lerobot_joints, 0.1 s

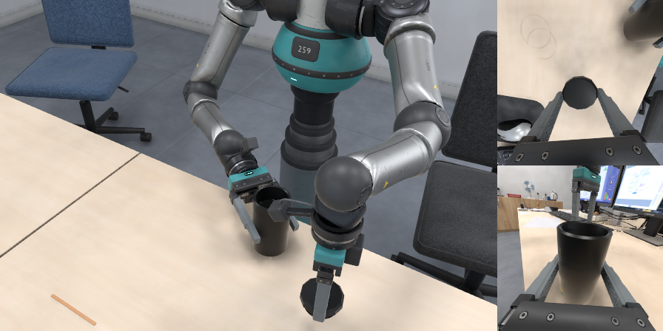R joints 20 22 -52 104 -144 21 -6, 428 127 56, 55 81 -21, 83 -56 0, 69. L joints 67 30 -43 57 53 -105 118, 530 272 86, 0 0 -100, -97 -26 0, 66. Torso joints 130. Camera 958 402 689, -66 -42 -63, -53 85 0
{"right_j1.pos": 20.1, "right_j2.pos": 21.7, "right_j3.pos": -51.5, "right_j4.pos": 104.1, "right_j5.pos": -144.5, "right_j6.pos": 21.1, "right_j7.pos": -6.3, "right_grip.pos": 87, "left_j1.pos": 67.0, "left_j2.pos": 30.4, "left_j3.pos": -43.1, "left_j4.pos": 57.0, "left_j5.pos": 53.5, "left_j6.pos": -105.4, "left_j7.pos": 118.0, "left_grip.pos": 82, "t1.pos": 129.8}

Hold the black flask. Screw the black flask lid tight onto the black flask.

{"right_j1.pos": 20.1, "right_j2.pos": 21.7, "right_j3.pos": -51.5, "right_j4.pos": 104.2, "right_j5.pos": -144.5, "right_j6.pos": 21.3, "right_j7.pos": -6.3, "right_grip.pos": 74, "left_j1.pos": 67.0, "left_j2.pos": 31.2, "left_j3.pos": -43.6, "left_j4.pos": 61.2, "left_j5.pos": 55.1, "left_j6.pos": -107.5, "left_j7.pos": 119.4, "left_grip.pos": 70, "t1.pos": 129.2}
